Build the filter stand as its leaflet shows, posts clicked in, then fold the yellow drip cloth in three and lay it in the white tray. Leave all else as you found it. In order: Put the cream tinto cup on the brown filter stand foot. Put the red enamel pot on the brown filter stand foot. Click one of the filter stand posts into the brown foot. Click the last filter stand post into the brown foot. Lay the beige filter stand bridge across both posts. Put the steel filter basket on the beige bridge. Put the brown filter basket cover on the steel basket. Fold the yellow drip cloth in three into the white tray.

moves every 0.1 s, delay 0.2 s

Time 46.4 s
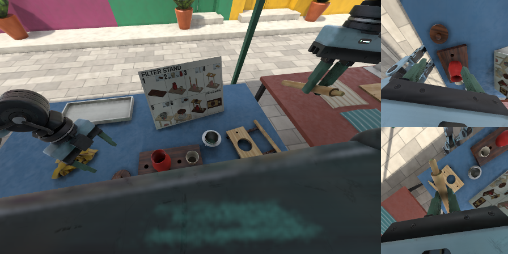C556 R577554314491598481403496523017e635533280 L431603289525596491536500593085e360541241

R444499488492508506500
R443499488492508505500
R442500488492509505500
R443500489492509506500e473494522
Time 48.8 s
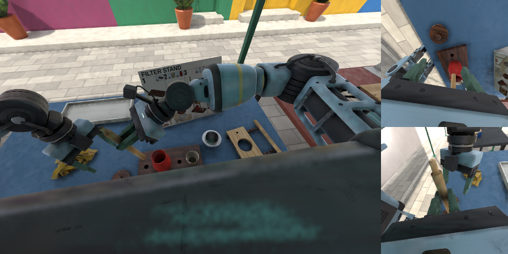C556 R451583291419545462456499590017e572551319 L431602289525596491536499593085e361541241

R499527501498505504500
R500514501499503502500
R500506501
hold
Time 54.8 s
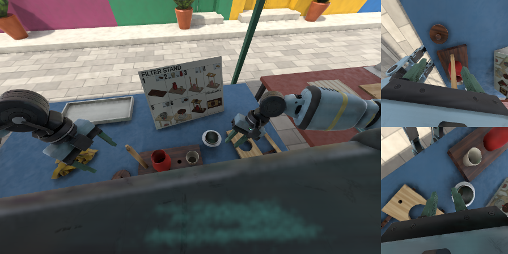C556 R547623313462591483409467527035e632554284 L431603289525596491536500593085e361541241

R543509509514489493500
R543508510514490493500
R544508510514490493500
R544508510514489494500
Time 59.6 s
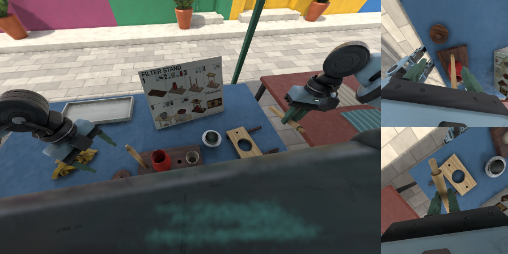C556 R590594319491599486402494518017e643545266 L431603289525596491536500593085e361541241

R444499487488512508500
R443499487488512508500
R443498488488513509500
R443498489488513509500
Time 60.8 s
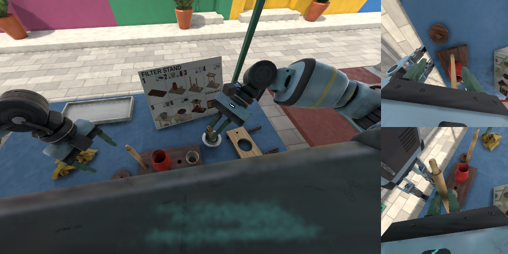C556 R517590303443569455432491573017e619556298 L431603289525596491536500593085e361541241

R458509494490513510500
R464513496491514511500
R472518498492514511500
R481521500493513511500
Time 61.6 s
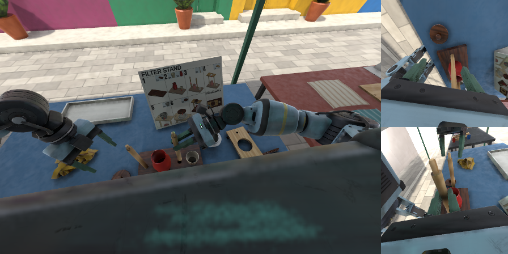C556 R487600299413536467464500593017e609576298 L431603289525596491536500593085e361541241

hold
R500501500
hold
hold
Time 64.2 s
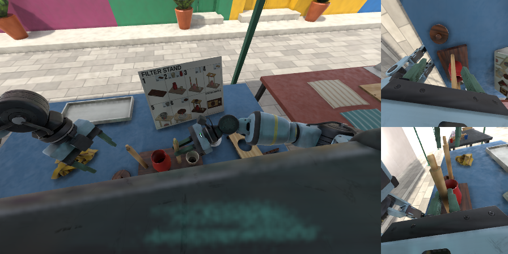C556 R486612299411533469467501595017e609584294 L431603289525596491536500593085e361541241

hold
R500497500
hold
hold
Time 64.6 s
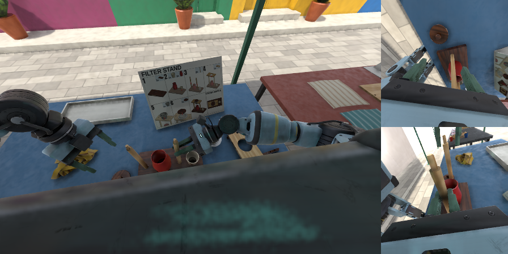C556 R486612299411534469467501595017e609583294 L431602289525596491536499593085e361541241

hold
R501498500500500501523
hold
hold
hold
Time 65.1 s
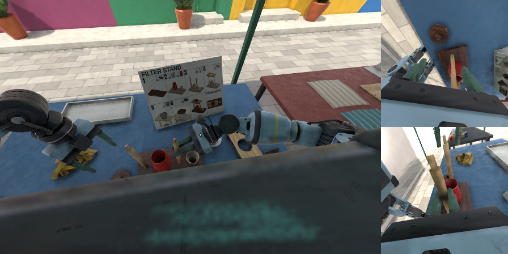C556 R486612299411534469467501594019e609583294 L431602289525596491536499593085e361541241

R502501501
R511495504
R523488508500499499540
R532484510501496499540
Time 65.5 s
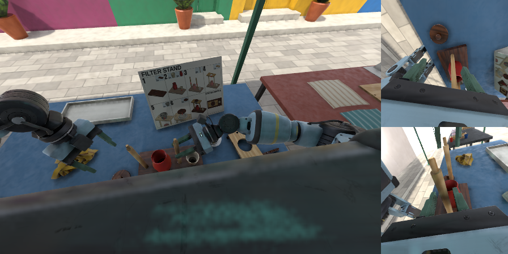C556 R487611299411534469467501595040e609583294 L431603289525596491536500593085e361541241

R535485510501493499540
R527492506502488499540
R517500501503483499538
R511504499504481499500
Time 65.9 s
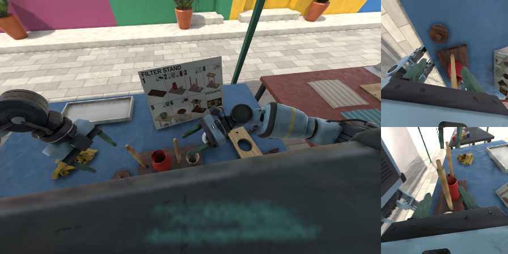C556 R499605303413535465462500593072e617577291 L431602289525596491536499593085e360541241

R510504498504481498500e485496514
R511504498504481498500e485495515
R512504499504481498500
R512506499504481498500
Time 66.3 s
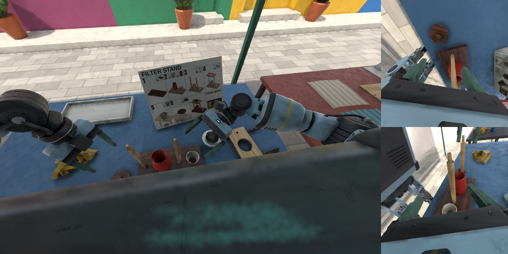C556 R505606303424539448442497581110e613576295 L431603289525596491536500593085e361541241

R512504500504482498500
R512505500504482498500
R512504500504481498500
R513504500504481498500
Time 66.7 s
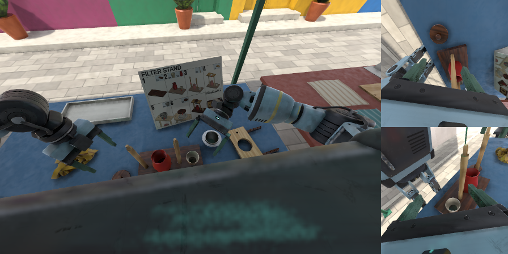C556 R510607303443544431421494561110e606575300 L431602289525596491536500593085e361541241

R513505501504481498500
R513505501504482498500
R512504501504482498500
R513504501504481498500
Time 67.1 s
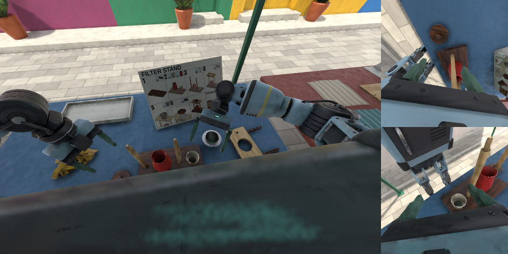C556 R516609303465550421407494536110e599574305 L431602289525596491536500593085e361541241

R513504502504481498500e484491509
R512504502504481498500e486484511
R512504503504481498500e486479512
R513505503504482499500e487478511
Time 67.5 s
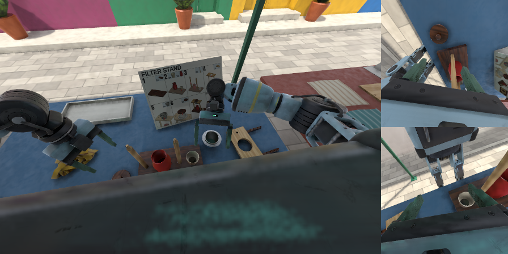C556 R522611303493556417400495505110e592572309 L431603289525596491536500593085e361541241

R512503503504482500500e488476510
R513504503503481500500e487477510
R512504503503481501500e487478509
R512503504503481502500e489477507
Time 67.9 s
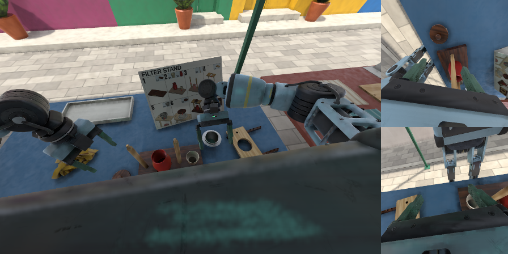C556 R528613305517561422403497477110e586562314 L431603289525596491536499593085e361541241

R512504504503481503500e488476506
R511504504503482503500e489476505
R511503504502482503500e492482503
R511504504502482504500e496491501
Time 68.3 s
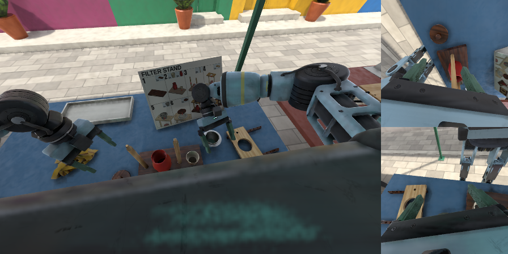C556 R534615306536565433414496450110e581552317 L431602289525596491536500593085e361541241

R511504504502481504500
R510504505502481504500
R510504505502482504500
R510504505502482504500
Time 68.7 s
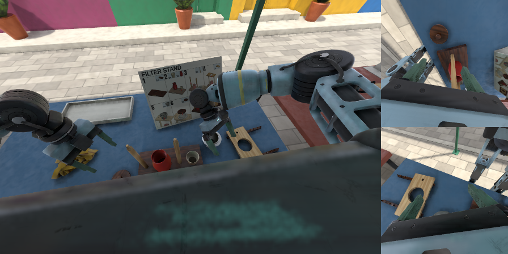C556 R538617308550569448431494427110e579547318 L431603289525596491536499593085e361541241

R510504505502482504500
R509504505502482504500
R509504505502482504500e504493500
R509504505502481504500
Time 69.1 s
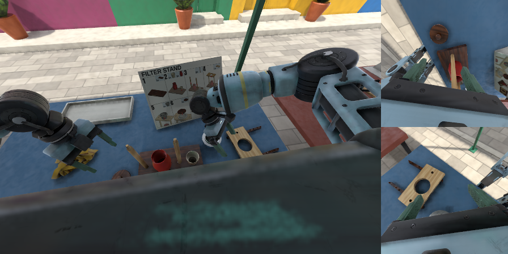C556 R543618310558574465455493411110e580546318 L431603289525596491536500593085e361541241

R509503505502481504500
R509503505502482504500
R509504505502482504500
R508504505502482504500
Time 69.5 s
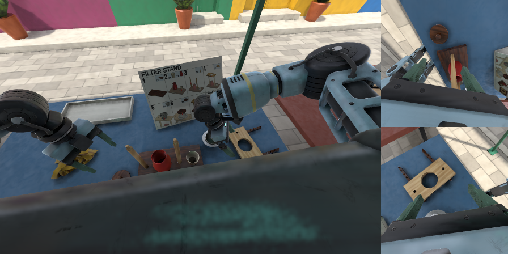C556 R547620312561578484482494402110e583543317 L431602289525596491536500593085e361541241

R507504505502482504500
R507504504501481504500
R508503504500481503500
R508503505500482503500
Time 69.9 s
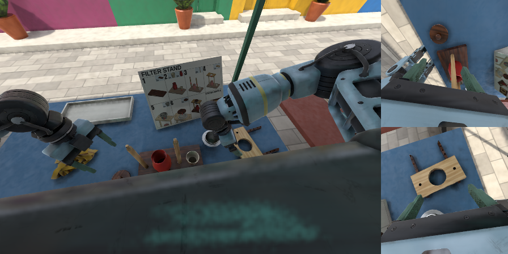C556 R550621314558581501507496400110e587542316 L431602289525596491536500593085e361541241

R507504505500482503500
R507504504499482503500
R507503503498481503500
R507503503497481503500
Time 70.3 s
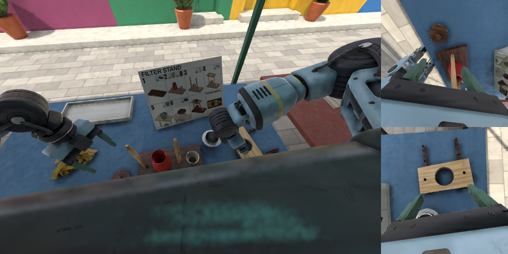C556 R554623316550584519538498408110e593540314 L431602289525596491536500593085e361541241

R507503503497482502500
R507504503496482502500e523506488
R507504503496482502500e527510485
R507504502497482502500e528511483
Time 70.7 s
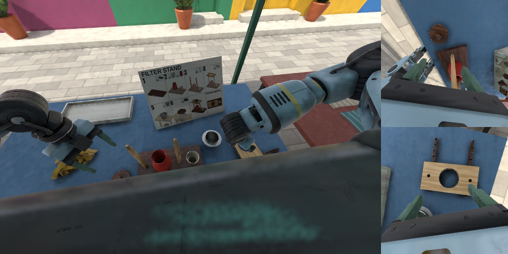C556 R557624318541587528560496420110e601538311 L431602289525596491536500593085e361541241

R507503502497481502500e526507483
R507504502496481502500e526504482
R506503503497483502500e522506482
R503501502499490501500e515505488
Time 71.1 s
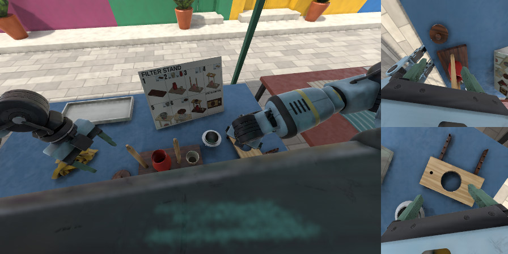C556 R560627319530590533580494441110e613543304 L431603289525596491536499593085e361541241

hold
R500500500
R500500500500500500500
hold
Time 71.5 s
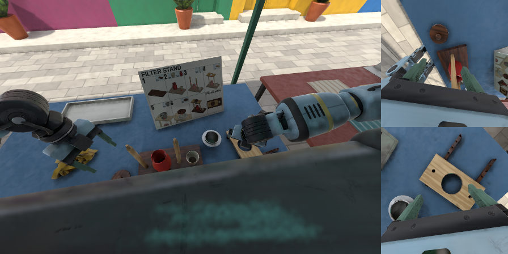C556 R562627320522591535591494458110e619544299 L431603289525596491536500593085e360541241

R501500500499499500500
R503501501498492501500
R505503502497485501500e518502484
R507504501497482502500e521506478
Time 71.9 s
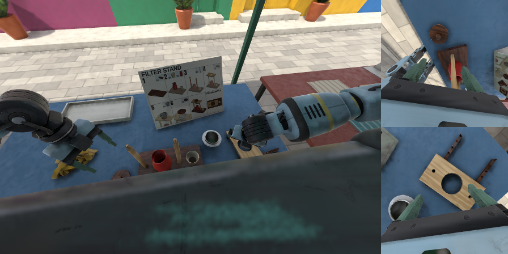C556 R562627320522591534591494459110e620544299 L431603289525596491536500593085e361541241

R508504501497482502500e520502478
R507503502496482502500e517498480
R506503502496481502500e516501480
R507503501497481502500e516504478
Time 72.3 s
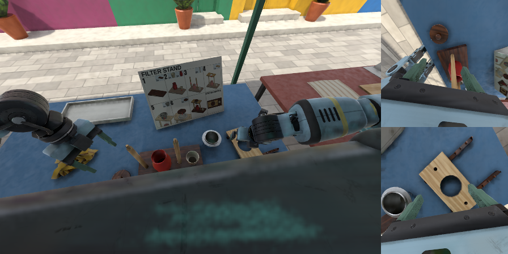C556 R565629320511593534598495483110e628545291 L431603289525596491536499593085e360541241

R507503501497482502500e514502480
R507502501497482502500
R506504500496483501500
R505503501497487501500
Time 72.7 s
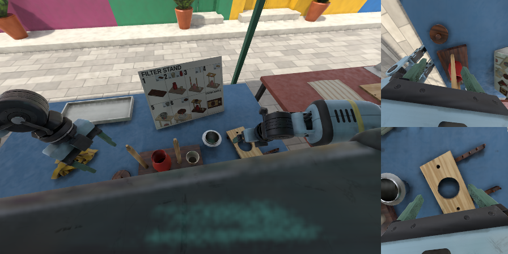C556 R568630321499595530599498511110e634545282 L431602289525596491536499593085e361541241

R503501501498492501500
R502501500499496500500
R501500500500498500500
hold
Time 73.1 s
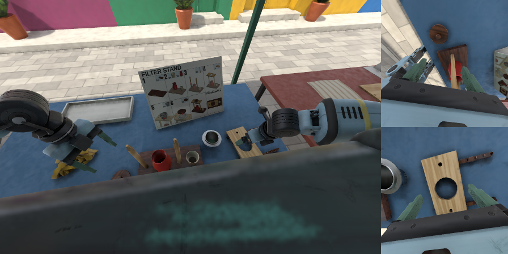C556 R570631321492597525595500531110e637545277 L431603289525596491536500593085e361541241

hold
hold
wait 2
R500510500
R500519500500501500500e496510505
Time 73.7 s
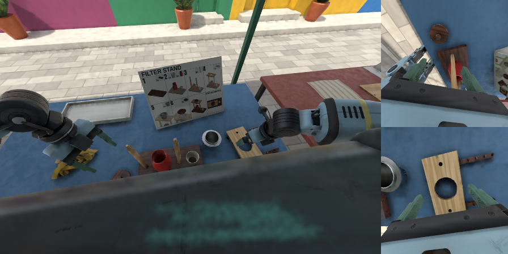C556 R570631321491597524594500533110e637545277 L431603289525596491536500593085e361541241

R499523501e495512507
R499523501500501500500
R500521501
R500516501500501500500
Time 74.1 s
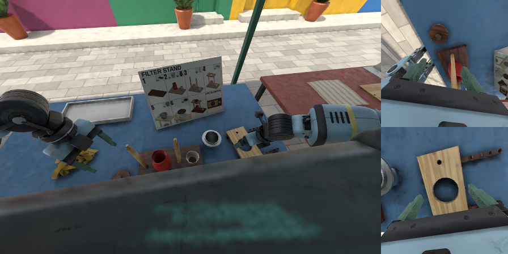C556 R570638321491597524595500532110e636548279 L431603289525596491536500593085e361541241

R500509500
hold
hold
R500500499500500500478
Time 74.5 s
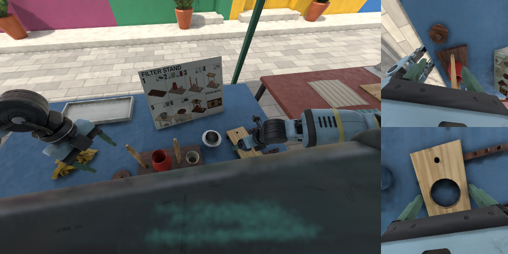C556 R570645322492597524595500531110e634551282 L431603289525596491536500593085e361541241

hold
R500500500
hold
hold
hold
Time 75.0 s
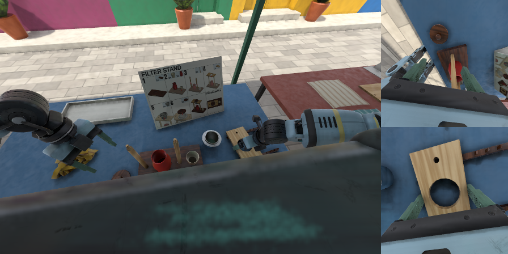C556 R570645322492597524595500531103e634551282 L431603289525596491536500593085e361541241

R500486500
R500472500500502500500
R499465500500508500500
R498465500500514500500
R497469500500517499500
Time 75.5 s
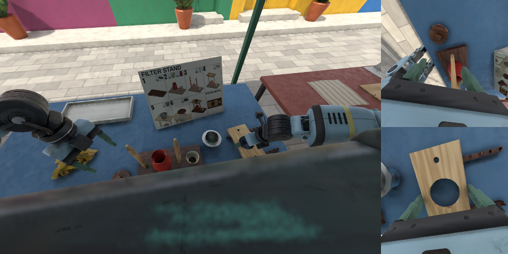C556 R570637321493597525596500528103e635549280 L431603289525596491536500593085e361541241

R497474499500518499500
R497477499500519500500
R497477499500519500500
R496477499500519500500
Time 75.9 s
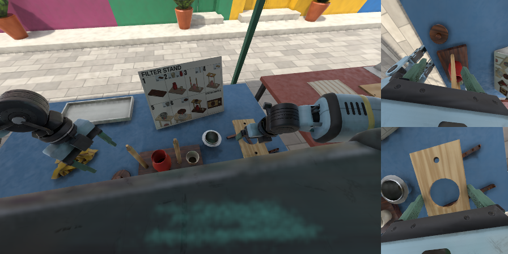C556 R569626321499597526600500506103e636546279 L431603289525596491536500593085e361541241

R496477499500519500500e493490510
R497477499499519500500
R497477499499519500500
R496477498500519500500
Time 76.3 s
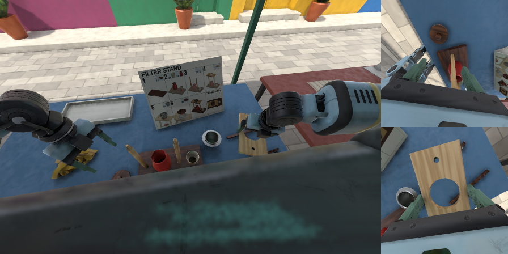C556 R567614321507597525596500473103e634543282 L431603289525596491536500593085e361541241

R496477498500518499500
R496477498500518499500
R497477499500519500500
R497477499500519500500
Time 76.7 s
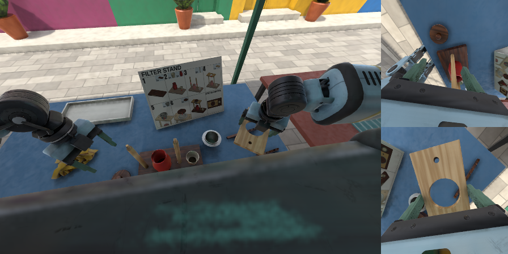C556 R565604320514597521584500446103e631539286 L431603289525596491536500593085e361541241

R497477499500519500500
R496477498500519500500e491486508
R496477498500519500500
R496477498499519500500
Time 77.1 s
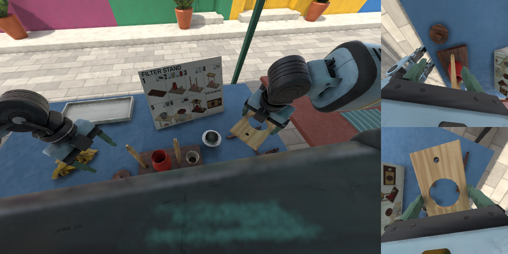C556 R564594319519597517565500424103e628535290 L431603289525596491536500593085e361541241

R496477498499519500500
R496477498500518500500
R496477498500518500500
R496477498500519500500
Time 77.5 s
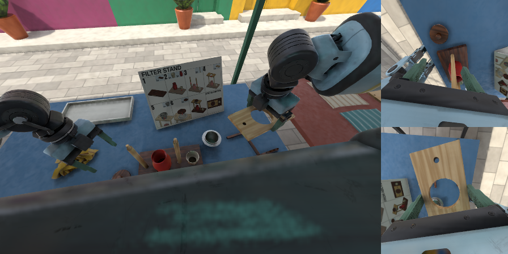C556 R562583318523597510540500408103e624530293 L431603289525596491536500593085e361541241

R495477498500519500500
R494478497500519499500e490485505
R493480497500519499500e490480503
R491483497500519500500e490478501
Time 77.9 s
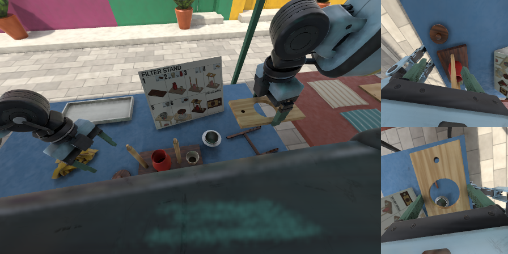C556 R560573317525597503512500401103e621525295 L431603289525596491536500593085e361541241

R489485497500519500500e490482502
R487487496500518500500e487487505
R484491495499518500500e487491507
R482493495500519500500e486493508
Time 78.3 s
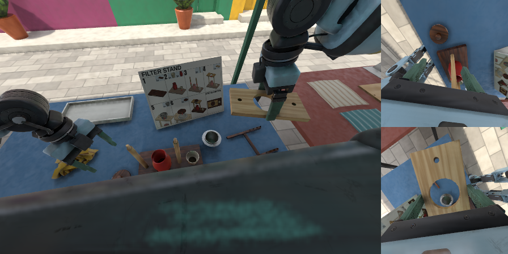C556 R556566316525597496483500401103e616517296 L431603289525596491536499593085e361541241

R480495494500519500500e487492507
R478497493500519501500e486491506
R477499494500519500500
R477499494500518500500
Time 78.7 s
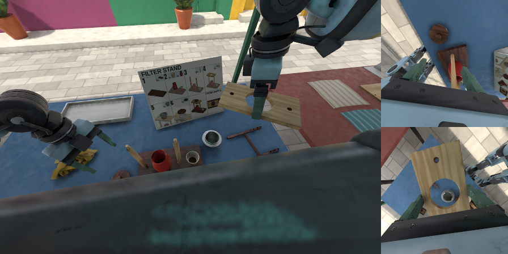C556 R547563313523597488455500410103e610512299 L431602289525596491536500593085e361540241

R477501494499519500500
R476500493500519501500
R476500493500519500500
R476499494500519500500
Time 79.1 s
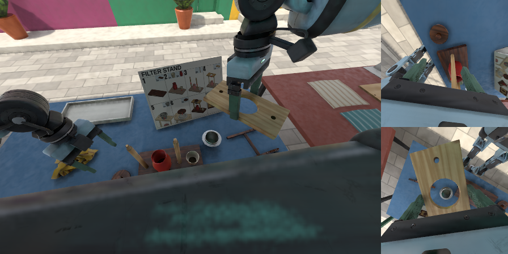C556 R538563311519597483434500425103e603509303 L431603289525596491536500593085e361541241

R476500494500519500500e484491503
R476500494500519500500e486493503
R476499494500518500500e486498505
R476499494500518501500
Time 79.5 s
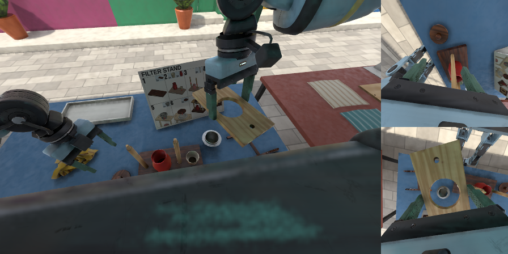C556 R528563308513597478415500447103e596507305 L431603289525596491536500593085e361541241

R476499494500519501500
R476500494500519500500
R476500494500519500500
R476500495500519500500
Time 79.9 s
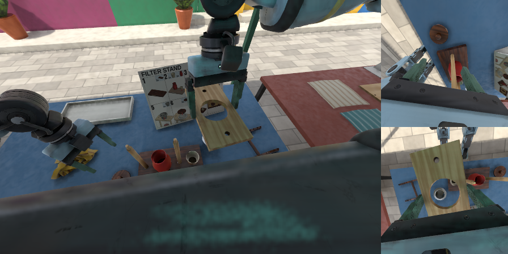C556 R516562305505597475403499477103e589505306 L431602289525596491536500593085e361541241

R476500495500519500500
R476500494500519500500e485491499
R476499494500519500500e485491498
R476499495500518501500e486492498
